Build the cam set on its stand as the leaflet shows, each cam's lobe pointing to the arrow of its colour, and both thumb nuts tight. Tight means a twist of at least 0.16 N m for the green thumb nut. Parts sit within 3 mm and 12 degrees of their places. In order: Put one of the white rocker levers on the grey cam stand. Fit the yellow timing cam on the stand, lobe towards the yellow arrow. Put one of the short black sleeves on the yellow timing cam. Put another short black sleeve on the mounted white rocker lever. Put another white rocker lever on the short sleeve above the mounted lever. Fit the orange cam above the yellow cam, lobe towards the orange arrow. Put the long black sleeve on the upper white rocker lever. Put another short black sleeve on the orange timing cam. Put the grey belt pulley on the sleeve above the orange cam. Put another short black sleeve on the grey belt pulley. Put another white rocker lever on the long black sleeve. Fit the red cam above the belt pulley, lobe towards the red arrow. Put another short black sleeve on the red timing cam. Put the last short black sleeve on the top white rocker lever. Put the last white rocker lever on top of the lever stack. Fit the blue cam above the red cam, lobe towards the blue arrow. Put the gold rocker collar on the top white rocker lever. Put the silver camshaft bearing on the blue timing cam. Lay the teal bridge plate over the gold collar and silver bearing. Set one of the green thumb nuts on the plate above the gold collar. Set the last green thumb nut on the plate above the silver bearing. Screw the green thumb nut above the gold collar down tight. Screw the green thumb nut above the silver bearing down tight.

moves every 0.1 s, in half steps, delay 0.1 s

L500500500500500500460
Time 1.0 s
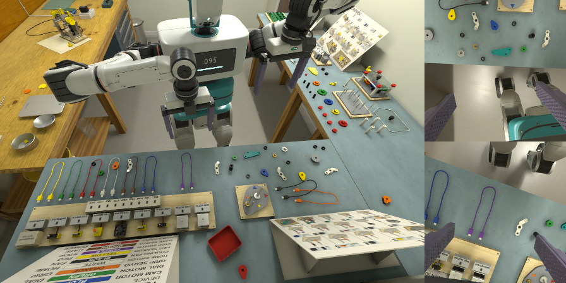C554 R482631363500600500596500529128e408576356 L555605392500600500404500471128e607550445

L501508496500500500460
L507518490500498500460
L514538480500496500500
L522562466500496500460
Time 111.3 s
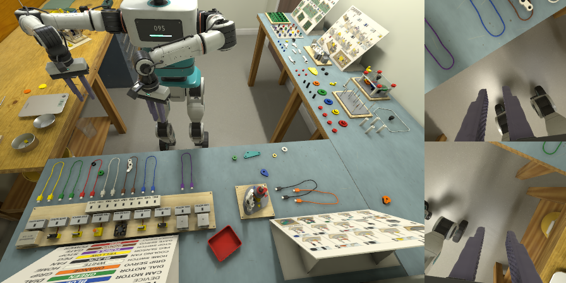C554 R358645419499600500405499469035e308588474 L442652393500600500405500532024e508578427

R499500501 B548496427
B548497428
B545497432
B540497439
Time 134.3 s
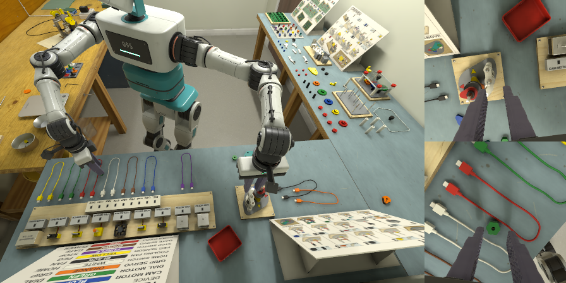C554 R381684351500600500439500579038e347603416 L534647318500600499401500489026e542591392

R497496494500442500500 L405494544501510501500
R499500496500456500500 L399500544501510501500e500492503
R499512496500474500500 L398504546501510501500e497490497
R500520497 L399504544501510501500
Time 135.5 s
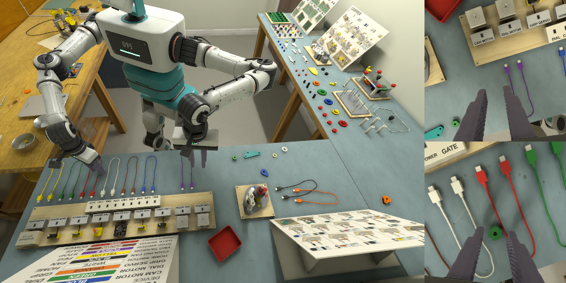C554 R380686349500600501409500540038e349604416 L490645337500600499400500505026e541589391

R501520501
R500524500500498500500
R500520500
R501512501
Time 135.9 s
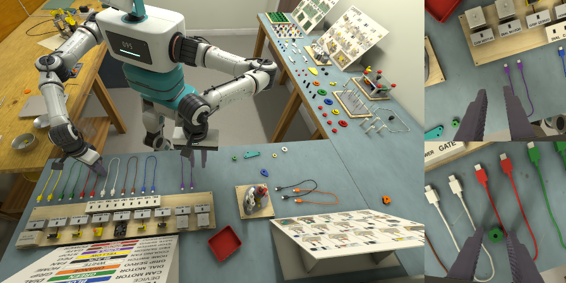C554 R380689349500600500408500540038e349606416 L490645337500600500400500505026e541589391

R500504500
hold
R500500500499500499463
hold
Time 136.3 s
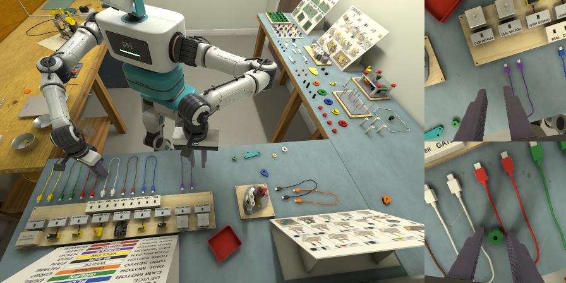C554 R380691350500600500408500540038e349607416 L490645337500600500400500505026e541589391

hold
hold
hold
hold
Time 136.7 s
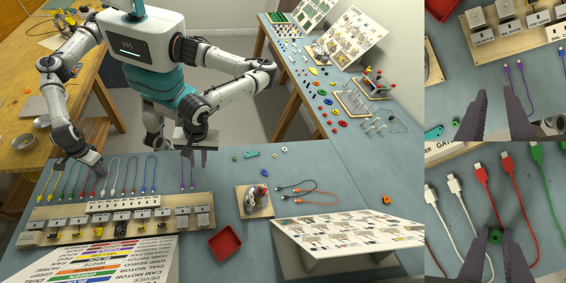C554 R380691350501600500408501540023e349607416 L490645337500600500400500505026e541589391

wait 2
R500486500
R500470500500500503500
R500446500
R501422501
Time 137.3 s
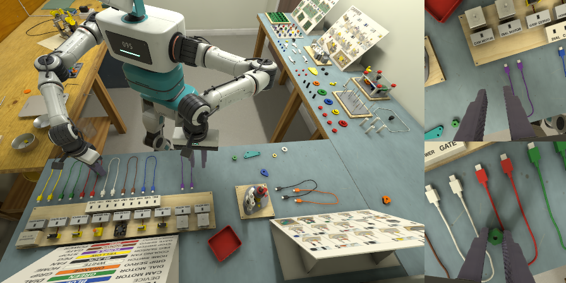C554 R380687350500600500408500540023e348605416 L490645337500600500400500505026e541589391

R499400501
R499392501
R500398500
R501412499501500499500
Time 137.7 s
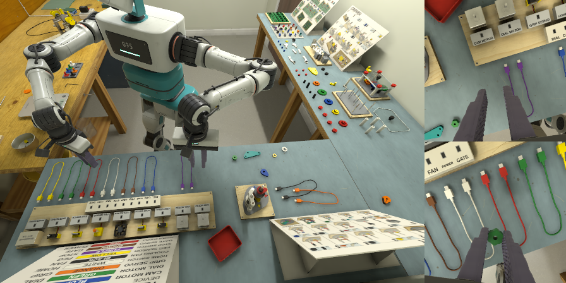C554 R380667350499600499408500540023e346594417 L490645337500600500400500505026e541589391

R503438500
R500464500
R500484500
hold
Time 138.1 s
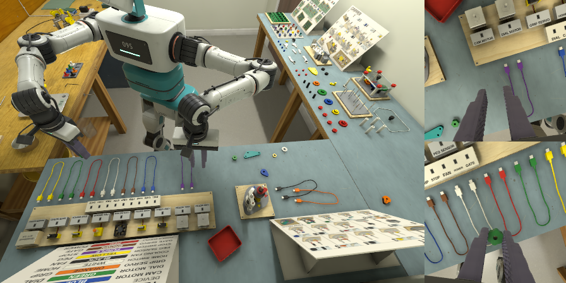C554 R381652350500600500408500540023e347587417 L490645337500600500400500505026e541589391

hold
hold
B497500503
B488500512
B476499525
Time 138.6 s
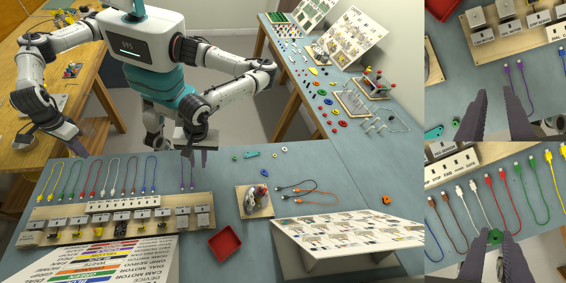C554 R381652350500600500408500539023e348587417 L490645338500600500400500504026e541589392

B463499537
B453498547
R503496500499500501500 L503498503 B446498554
R503498500 B441497560
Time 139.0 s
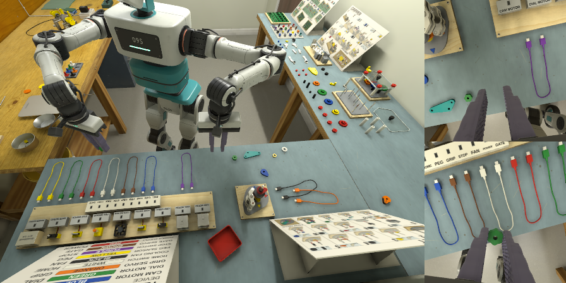C554 R400652359500600500404500529023e360587422 L510645358500600500400500494026e555589418

L501500501 B438496563
L500500503 B438496563
B441497560
B447497555
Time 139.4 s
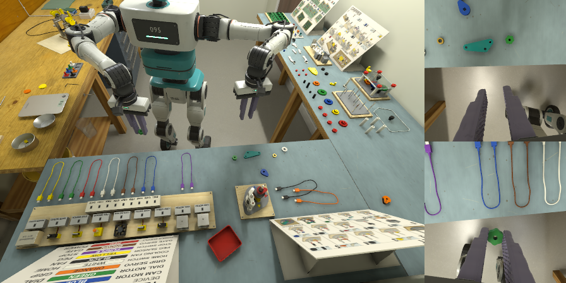C554 R433652381499600500401499511023e381587435 L541645402500600500403500475026e573589468

B455497547
B464498537
R497502497 B475499526
R497502497 L499500496 B488500513
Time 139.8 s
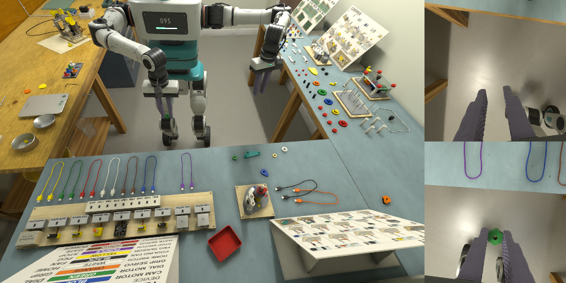C554 R454651402499600499400499496023e395587448 L557645439500600499408500461026e580589509

R496502496 L497502494 B501500506
B512501511
B523501523
R504502501 B533501535
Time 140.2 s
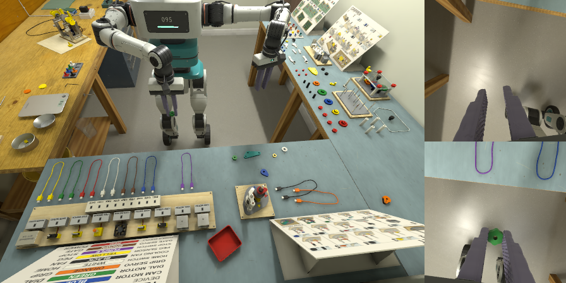C554 R458651403500600499400500492023e397587447 L560645443500600499410500457026e581589515

L503502500 B542502545
R501502499 B549503554
L503500500 B556503561
B561503566
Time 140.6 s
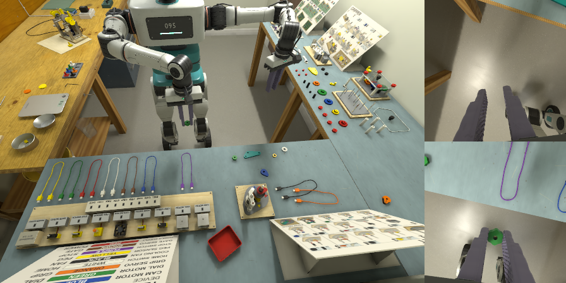C554 R479652389500600500402500479023e412587424 L575645442501600500416500446026e585589516

R501502499 B564504568
B564504569
L501502501 B563504568
R501498501 B560504565
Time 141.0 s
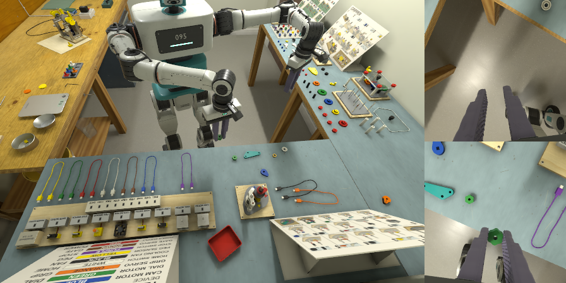C554 R514652371500600500409500459023e442587392 L596645444500600500429500429026e591589518

B555504560
B549503553
B541502544
B532501534
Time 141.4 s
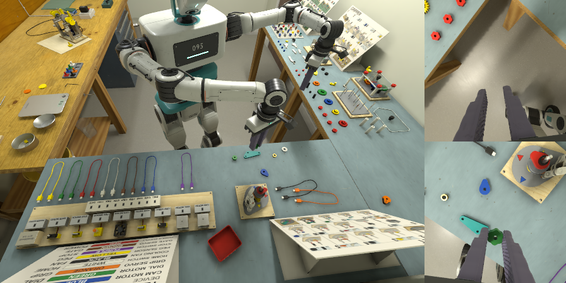C554 R548652362500600500418500443023e473587370 L616645449500600500444500417026e596589521

R497498500 L499498499 B521500523
B510500512
R496498499 L497498500 B506500498
L497498500 B512500480
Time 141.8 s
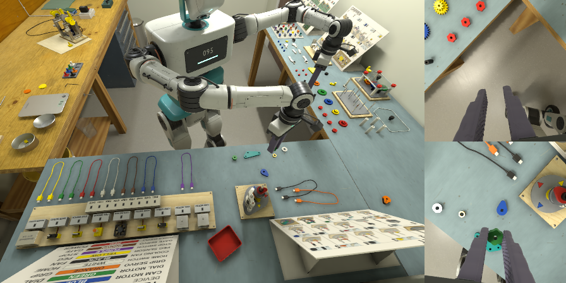C554 R562652361500600500423500436023e487587362 L623645452500600500450500413026e598589522

B524499463
L503502491 B534498449
R500504494 L501502493 B540498441
B541498439
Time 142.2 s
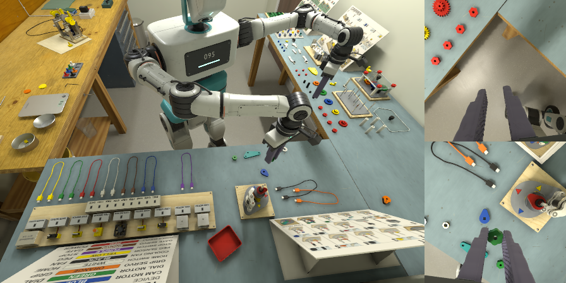C554 R556651344500600499417500445023e481587353 L626645429500600500442500419026e609589501

L500500500500502500500 B538498445
R499500501 B530499456
B518499472
R500496506 L500498506 B506500489
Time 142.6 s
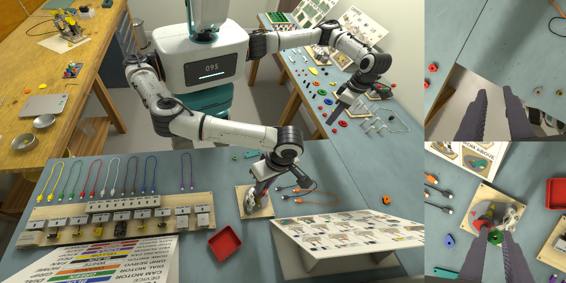C554 R544652317500600500409500460023e471587339 L627645389500600500428500430026e623589464

R502496507 L500498508
hold
L500500500
L500500497500498500500
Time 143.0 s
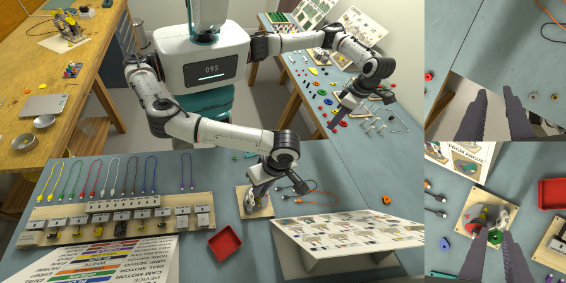C554 R542651316500600500408500461023e470587338 L627645386500600500427500432026e623589460

hold
L500500500500500500500
hold
hold
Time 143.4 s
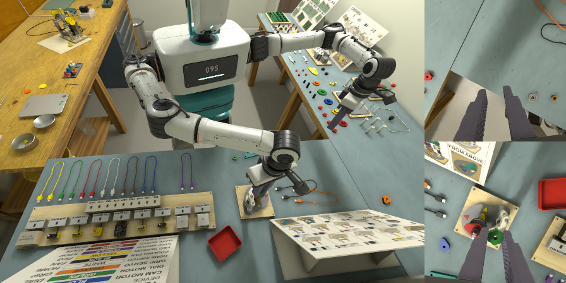C554 R542652316500600500408500461023e470587338 L627645386500600500427500431026e623589460

hold
R487498502 L490504496500500500514
R469498501 L477512489
R441496501 L457522481500502500500
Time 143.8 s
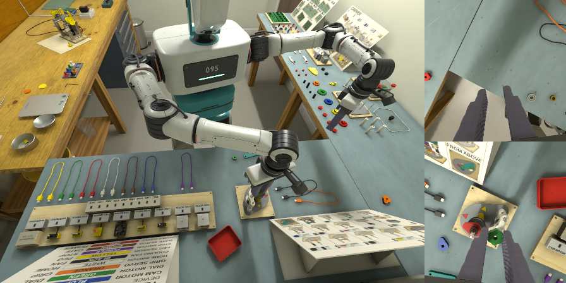C554 R540651316500600499408500461023e469587338 L625646385500600500427500431026e624589460

R415494504 L439530471
R397492506 L423538465500502500500
R384490508 L412544459500504500500
R379490508 L407546458e496484438
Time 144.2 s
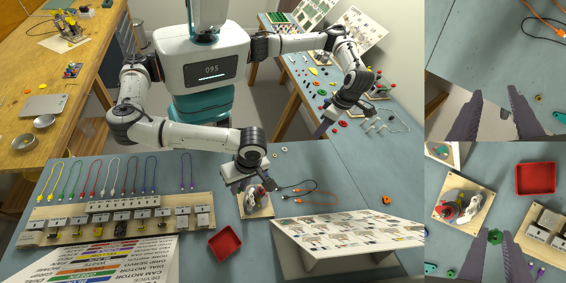C554 R521650317501600499408500461023e450585331 L611653378501600500426501433040e624588453

R377492506 L407546458499502501500
R377492506 L406546456499504501500
R378490505 L406548456
R378490505 L409546456499502501500
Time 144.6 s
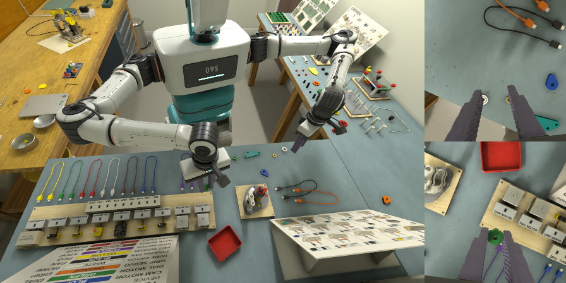C554 R494648318501600499408500461023e422584331 L590664368501600501424501434040e622586437

R379492508 L409546456499502501500e472498414
R379492508 L409546456499504501500
R380492506 L414548459
R390492505 L437556470
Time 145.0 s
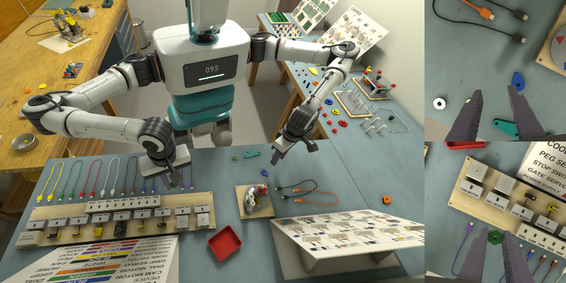C554 R467646319501600499408500461023e398586339 L570674359501600501423501436040e616586417

R404492505 L460560481499502501500
R432494504e453506540 L481550490
R459496502e472500526 L494532497
R482498502 L501516501
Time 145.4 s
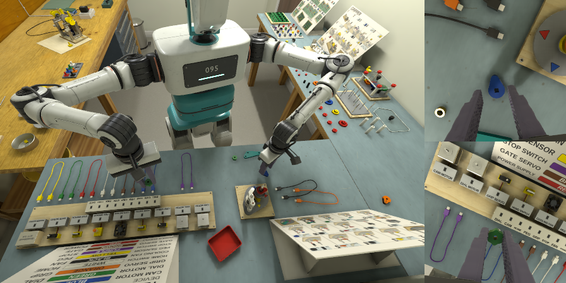C554 R449645320501600500408500461023e382589350 L562686355500600501423501437040e610592406

hold
hold
hold
L500506497
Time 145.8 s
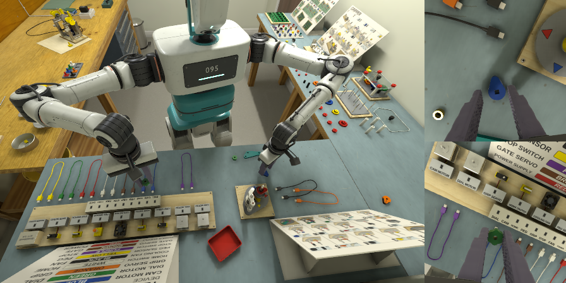C554 R447645320500600500408500461023e380589352 L562687355500600500423500437040e610593406

L499514496500498500500
L497518497
L499518499
hold
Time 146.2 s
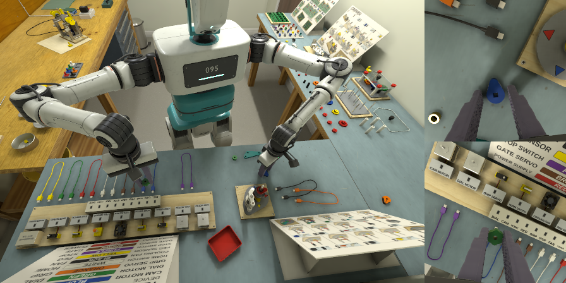C554 R447645320500600500408500461023e380589352 L562690355500600500423500436040e610595405

L500504500
L499500499499500499460
L500500500
hold
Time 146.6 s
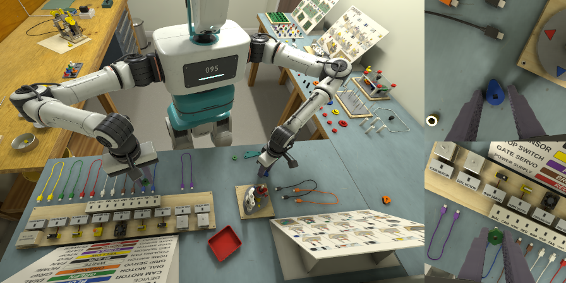C554 R447645320500600500408500461023e380589352 L561691354501600500423500436037e610595405

hold
hold
hold
L500486500e499488499
L500470500e503476506
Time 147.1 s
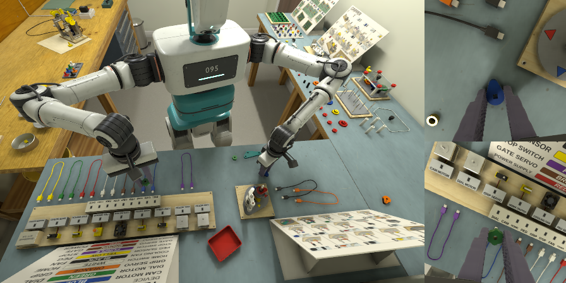C554 R447645320500600500408500461023e380589352 L562691355501600500423500436027e610595405

L497444497501506501500
L497426497501516501500
L496424490500538500500
R500500500 L493440485500558500500
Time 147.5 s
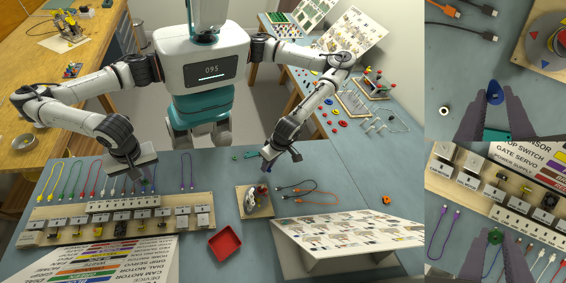C554 R447645320500600500408500461023e380589352 L561677354500600499417500444027e610589406

L491460480503570500500
L491476480501576499500e486490483
L491484478500578500500e486492483
L491484478500576500500e488496486
